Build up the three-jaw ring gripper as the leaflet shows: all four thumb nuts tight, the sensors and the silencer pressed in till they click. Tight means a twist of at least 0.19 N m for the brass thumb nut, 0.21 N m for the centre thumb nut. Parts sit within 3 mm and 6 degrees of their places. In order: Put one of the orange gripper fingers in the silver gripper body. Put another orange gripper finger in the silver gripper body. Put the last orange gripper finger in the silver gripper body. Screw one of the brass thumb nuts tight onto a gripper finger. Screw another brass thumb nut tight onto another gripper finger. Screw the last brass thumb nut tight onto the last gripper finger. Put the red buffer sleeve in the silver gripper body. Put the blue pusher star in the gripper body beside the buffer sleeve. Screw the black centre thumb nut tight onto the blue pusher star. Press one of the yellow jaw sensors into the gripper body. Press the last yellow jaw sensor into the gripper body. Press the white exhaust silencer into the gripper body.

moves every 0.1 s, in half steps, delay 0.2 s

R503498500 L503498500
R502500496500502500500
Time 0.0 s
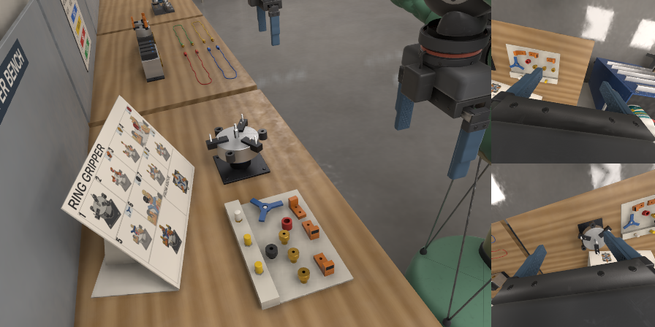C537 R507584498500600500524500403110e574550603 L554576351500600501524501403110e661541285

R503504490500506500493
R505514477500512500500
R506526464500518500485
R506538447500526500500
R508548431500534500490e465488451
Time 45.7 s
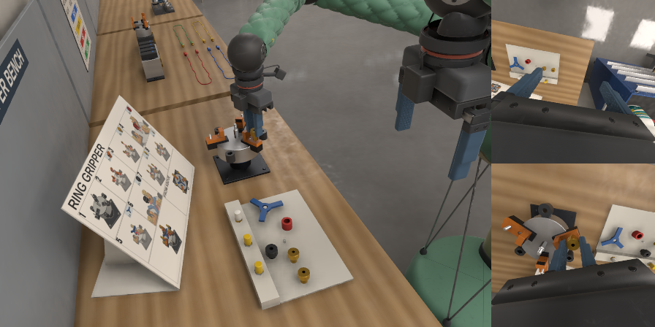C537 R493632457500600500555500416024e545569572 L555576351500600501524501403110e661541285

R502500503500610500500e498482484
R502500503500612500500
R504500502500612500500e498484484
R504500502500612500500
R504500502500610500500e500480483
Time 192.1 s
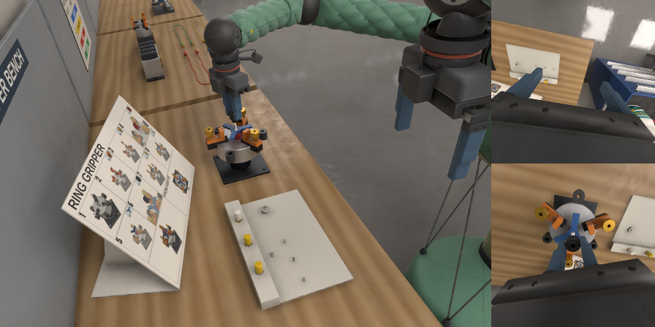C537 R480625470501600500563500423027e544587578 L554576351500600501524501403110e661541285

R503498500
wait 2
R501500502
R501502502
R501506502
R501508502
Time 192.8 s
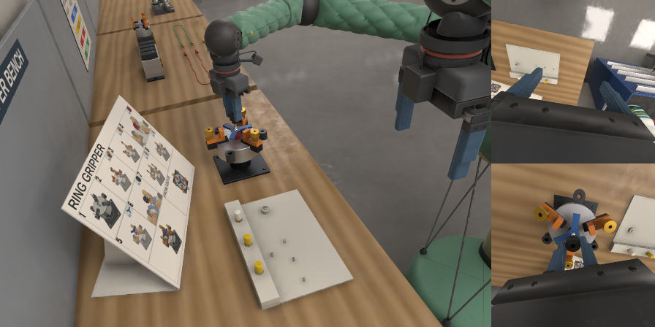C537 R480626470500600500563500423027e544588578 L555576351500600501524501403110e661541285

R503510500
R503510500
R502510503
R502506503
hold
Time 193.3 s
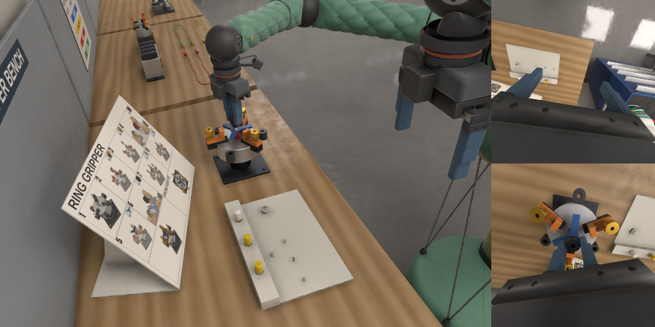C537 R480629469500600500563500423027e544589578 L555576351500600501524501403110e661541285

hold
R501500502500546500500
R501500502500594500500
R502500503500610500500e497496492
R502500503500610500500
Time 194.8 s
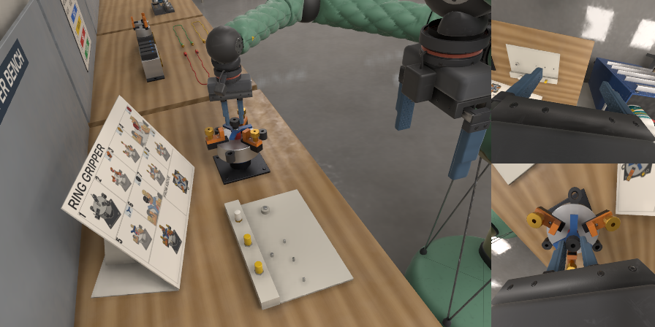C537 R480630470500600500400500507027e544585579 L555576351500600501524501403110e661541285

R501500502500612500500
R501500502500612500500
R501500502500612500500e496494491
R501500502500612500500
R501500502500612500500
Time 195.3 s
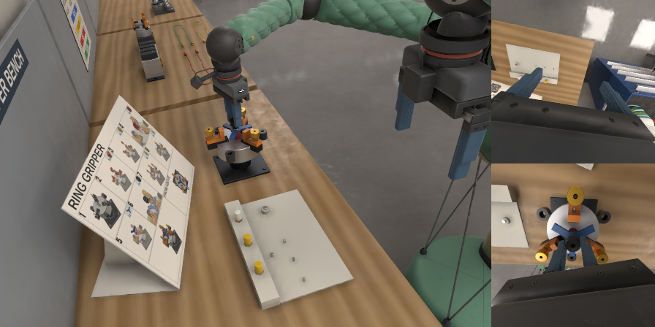C537 R480630470500600500455500589027e545583578 L555576351500600501524501403110e661541285

R501498502500612500500e496490488
R501498502500610500500
R501498502500610500500
R501498502500612500500
R501498502500610500500e496490488
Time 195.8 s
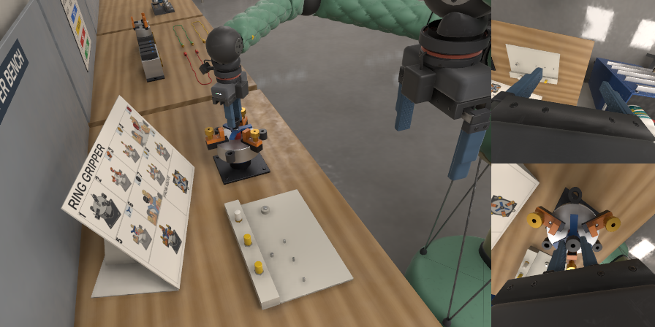C537 R480631470500600500555500583027e545580578 L555576351500600501524501403110e661541285

R501498502500610500500
R501498502500604500500
R501498502500564500500
R502496503500524500500
hold
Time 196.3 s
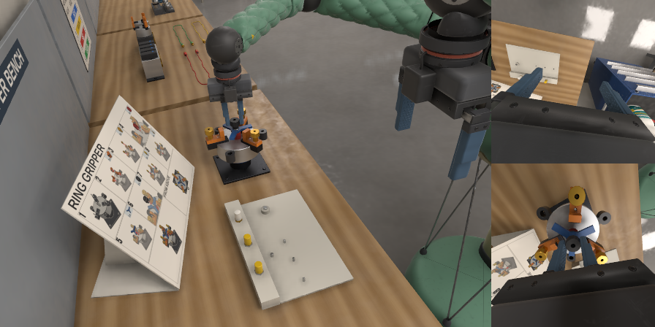C537 R480631470500600500600500501027e546577578 L555576351500600501524501403110e661541285

hold
R501498502500500500510
R501498502500500500508
hold
hold
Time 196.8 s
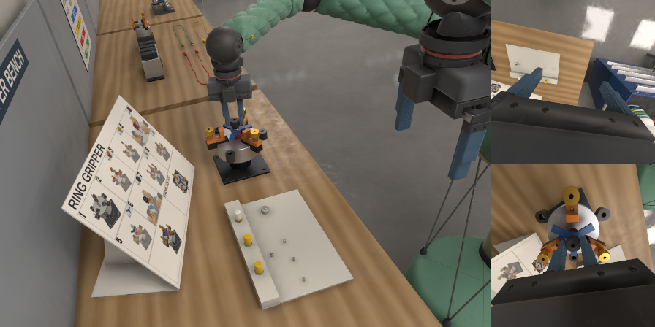C537 R480631470500600500600500496036e546576578 L555576351500600501524501403110e661541285

R503496500500492500500
R504496502500452500500
R504498502500412500500e491510487
R501500502500394500500
R501498502500390500500
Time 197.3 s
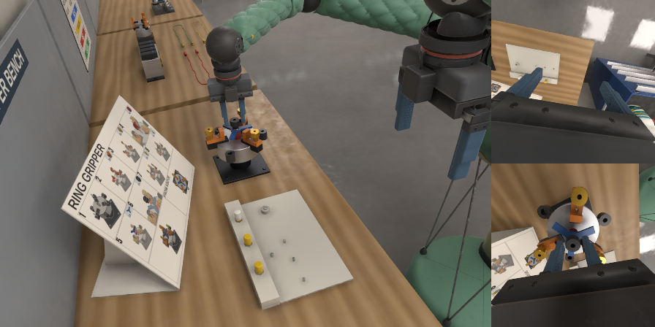C537 R480631470500600500598500521035e546577578 L555576351500600501524501403110e661541285

R502498503500390500500
R501498502498390501500e491518491
R501500502500392500500
R504498502500390500500
R503498500500390500500e493514490
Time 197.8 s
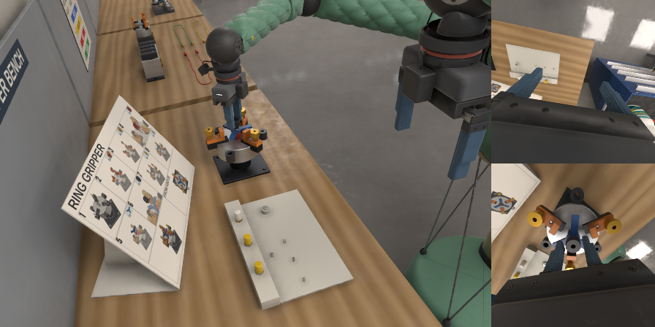C537 R480631470500600500532500595035e545580578 L554576351500600501524501403110e661541285

R501498502500388500500
R501498502500388500500
R502498503500388500500
R502498503500388500500e493512490
R501498502499388498500
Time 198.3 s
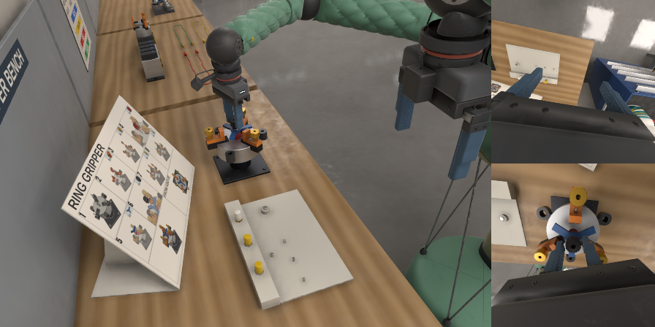C537 R480631470500600500435500576035e545583578 L555576351500600501524501403110e661541285

R503496500499390498500
R503498500498390501500e492512489
R501498502498388501500
R501496502500388500500
R502498503500390500500
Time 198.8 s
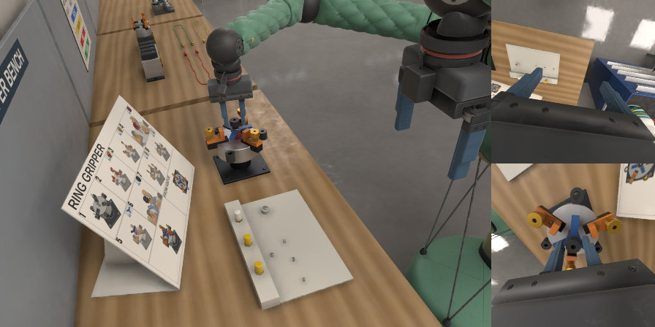C537 R480631470500600500402500481035e544586578 L554576351500600501524501403110e661541285

R501498502500390500500e493512490
R501498502500388500500
R503496500500392500500
R504498502500388500500e492510486
R501496502500388500500
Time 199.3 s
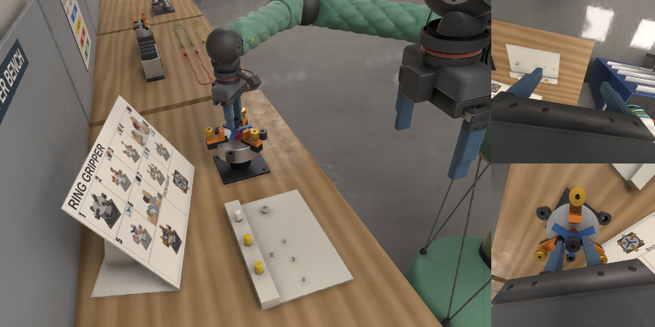C537 R480631470500600500467500406035e544588578 L555576351500600501524501403110e661541285

R501496502500392500500
R501496502500398500500
R502498503500434500500
hold
R503498500
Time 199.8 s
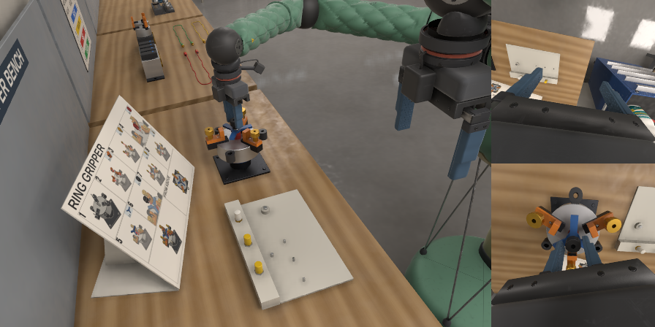C537 R480631470500600500560500420035e544590578 L555576351500600501524501403110e661541285

R503498500500500500465
hold
hold
hold
R501496502500508500500
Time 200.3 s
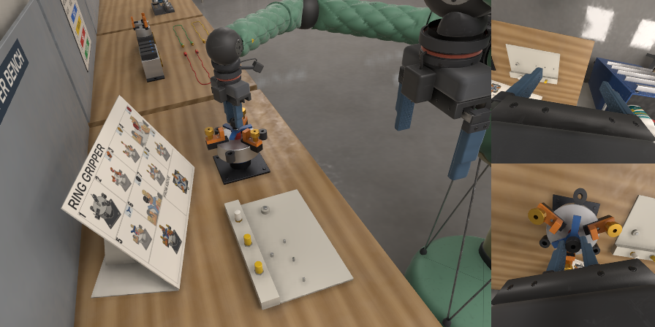C537 R480631470500600500564500423027e544591578 L555576351500600501524501403110e661541285

R501496502500548500500e495496489
R501496502500588500500
R501496502500606500500
R501496502500612500500e496496491
R501496502500612500500
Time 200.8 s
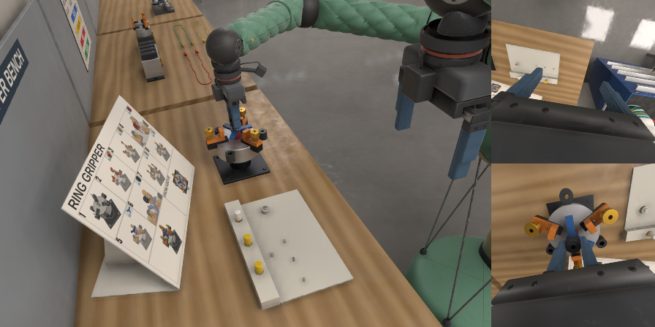C537 R480631470500600500524500403027e544590578 L555576351500600501524501403110e661541285

R501496502501612502500
R501496502501612502500e495498489
R501496502500612500500
R501496502500612500500e496494491
R502496503500610500500
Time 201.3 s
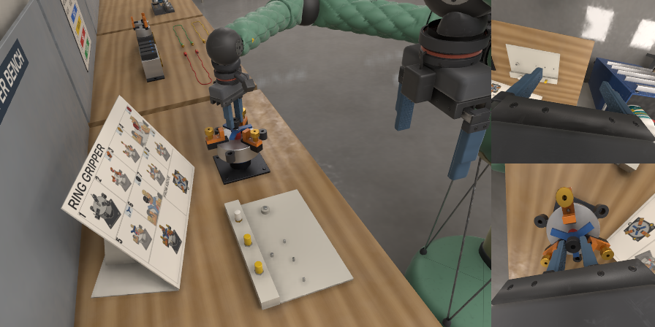C537 R480631470500600500428500430027e544588578 L554576351500600501524501403110e661541285

R502496503500612500500
R502496503500612500500e495492486
R501496502500610500500
R501496502500610500500
R502496503500610500500
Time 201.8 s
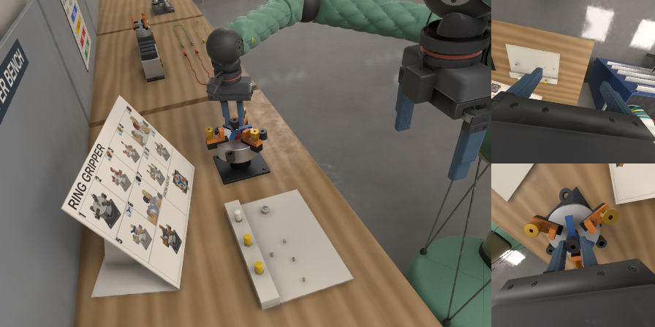C537 R480631470500600500404500528027e545585579 L555576351500600501524501403110e661541285

R504496502500610500500e495494489
R504496502500610500500
R504496502500612500500e494488485
R504496502500612500500
R504496502500612500500
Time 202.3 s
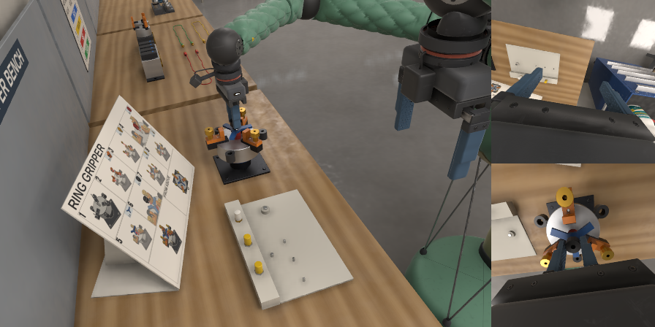C537 R480631470500600500475500597027e545583579 L554576351500600501524501403110e661541285

R504496502500612500500
R503496500500610500500e494490485
R503496500500612500500
R503498500500610500500
R503496500500610500500
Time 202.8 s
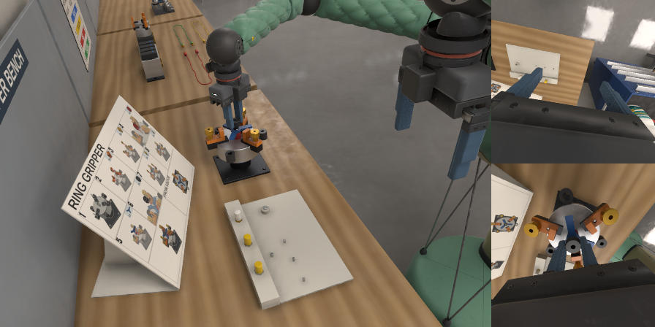C537 R480631470500600500572500570027e546579578 L555576351500600501524501403110e661541285

R503496500500604500500e496490488
R503496500500562500500
R503496500500522500500
hold
hold
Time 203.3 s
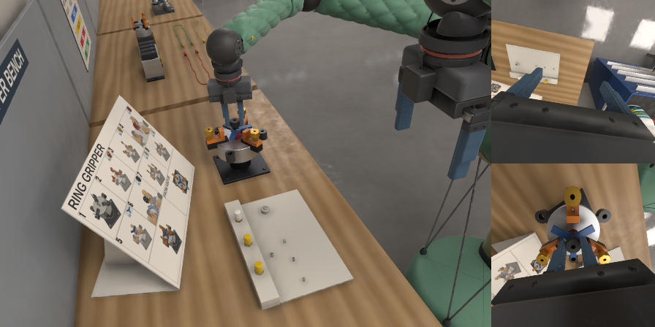C537 R480632470500600500600500497027e546576578 L555576351500600501524501403110e661541285

R503496500500500500510
R503496500500500500508
hold
hold
R501498502500492500500
R501498502500452500500
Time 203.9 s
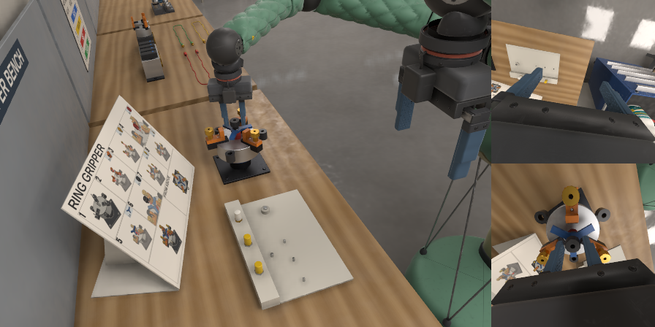C537 R480631469500600500600500496035e546576578 L555576351500600501524501403110e661541285

R502498503500412500500
R502498503500392500500
R501496502500392500500e493512490
R501496502500390500500
R503496500500390500500
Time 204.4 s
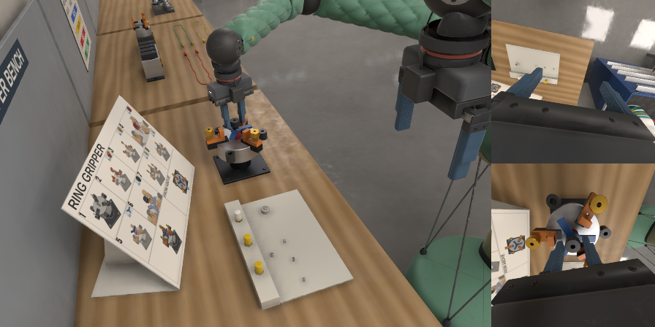C537 R480631470500600500581500558035e545579578 L554576351500600501524501403110e661541285

R501498502500388500500
R501498502500390500500e493518493
R502496503499390498500
R504498502499390498500e493512490
R501498502498390501500
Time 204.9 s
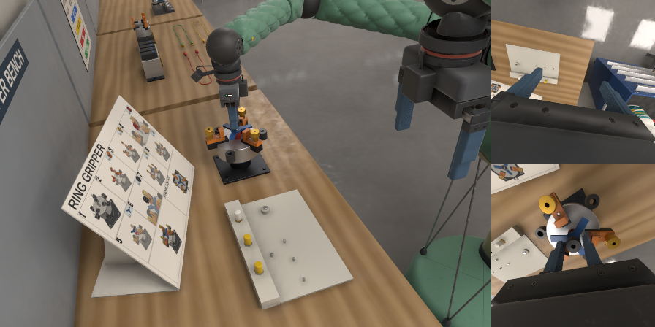C537 R480631470500600500491500600035e545582578 L554576351500600501524501403110e661541285

R501494502498390501500
R501496502500388500500
R501498502500388500500e492512489
R503498500500390500500
R504498502500390500500
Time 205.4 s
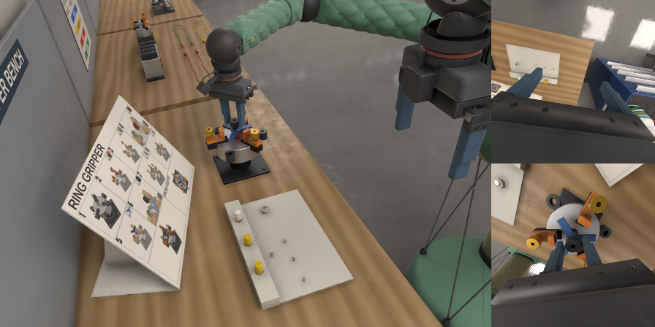C537 R480631470500600500409500542035e545585578 L555576351500600501524501403110e661541285

R502498503500390500500
R501496502500388500500e494512492
R501496502500388500500
R503498500500386500500
R501500502500390500500e492510486
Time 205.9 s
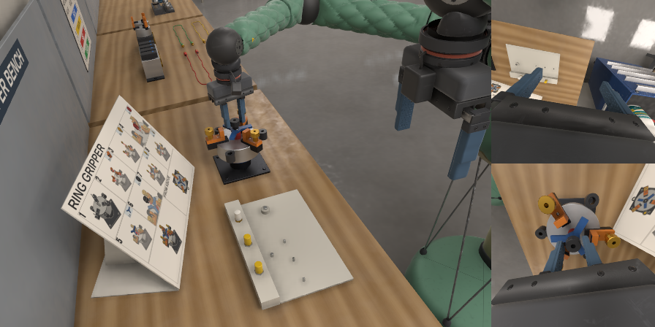C537 R480631470500600500418500443035e544587579 L554576351500600501524501403110e661541285

R501498502500390500500
R501494502500390500500
R503496500500390500500
R501498502500386500500e493512490
R502498503500398500500
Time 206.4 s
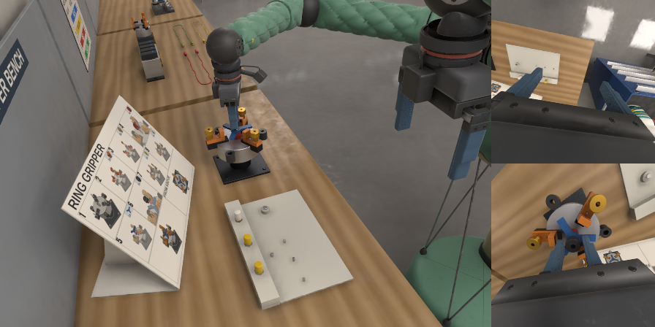C537 R480631470500600500508500400035e544589578 L555576351500600501524501403110e661541285

R502496503500436500500
hold
hold
R503498500500500500465
hold
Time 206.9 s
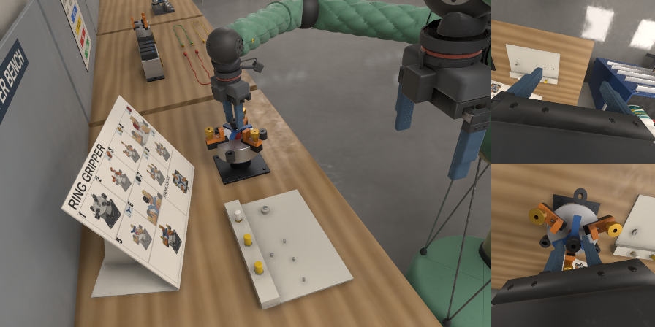C537 R480631470500600500563500423035e544591578 L555576351500600501524501403110e661541285

hold
hold
R501496502500508500500
R501496502500546500500
R501498502500588500500e496498491
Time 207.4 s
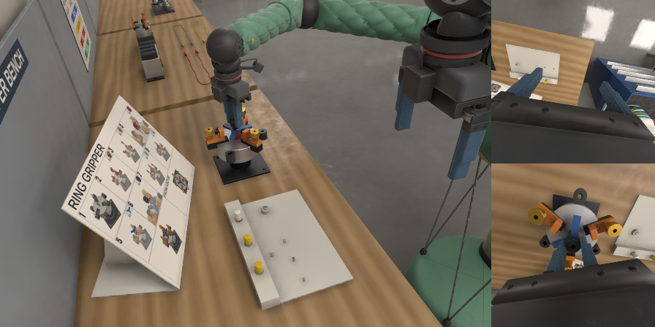C537 R480631470500600500563500422027e544591578 L555576351500600501524501403110e661541285

R501498502500610500500
R501498502500612500500
R501498502500610500500e496496491
R501498502500612500500
R501498502500612500500
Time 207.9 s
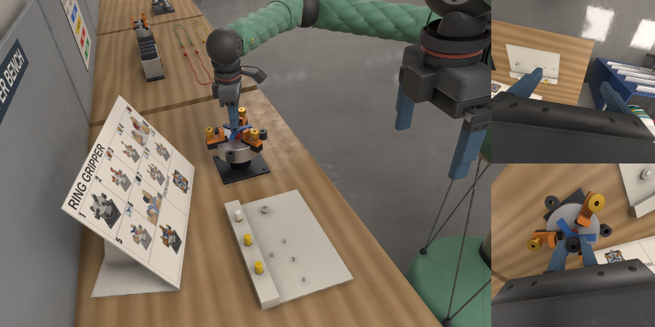C537 R480631470500600500483500401027e544590578 L555576351500600501524501403110e661541285

R501498502500612500500e496496491
R501498502500612500500
R502498503500612500500
R502498503500610500500e496496491
R502498503500612500500
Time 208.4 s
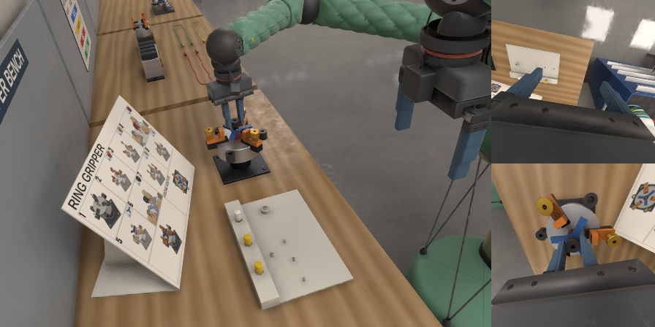C537 R480631470500600500406500465027e544587578 L555576351500600501524501403110e661541285

R502498503500610500500
R502498503500610500500e494490485
R504498502500614500500
R504498502500612500500
R504498502500610500500
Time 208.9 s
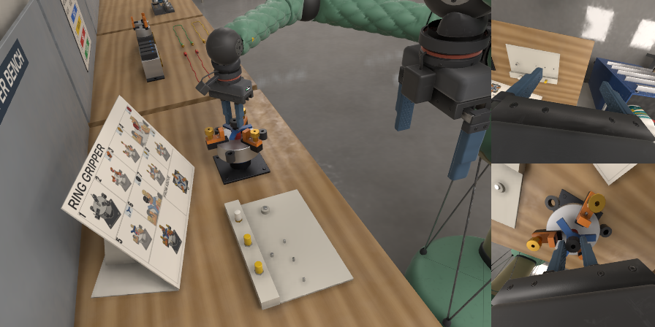C537 R480631470500600500423500564027e545584579 L555576351500600501524501403110e661541285

R504498502500610500500
R504498502500610500500e494490485
R504498502500610500500
R504498502500612500500
R504498502500612500500
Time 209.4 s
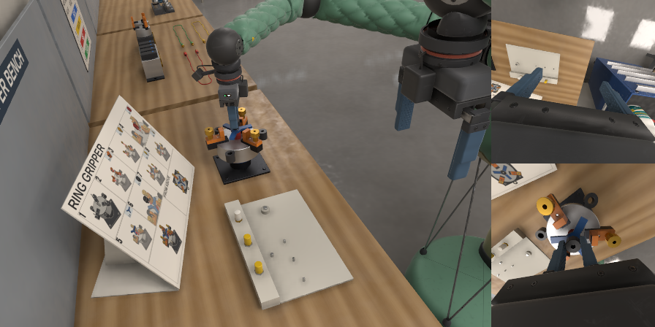C537 R480631470500600500516500599027e545582579 L555576351500600501524501403110e661541285

R503498500500608500500e494490485
R503498500500610500500
R503498500500612500500
R503498500500602500500
R503498500500564500500
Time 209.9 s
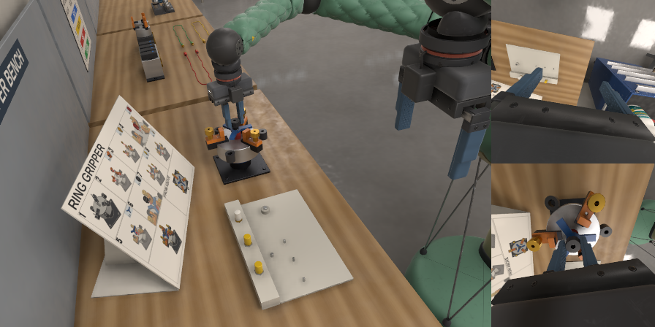C537 R480631470500600500594500535027e546578578 L555576351500600501524501403110e661541285

hold
hold
hold
R503496500500500500510
R503496500500500500508
hold
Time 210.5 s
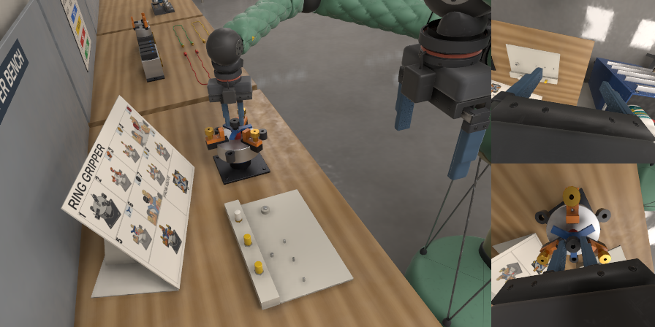C537 R480632470500600500600500497027e546577578 L555576351500600501524501403110e661541285

hold
R501498502500476500500e494506492
R502498503499432498500
R502498503499400498500
R501498502500390500500e492514489
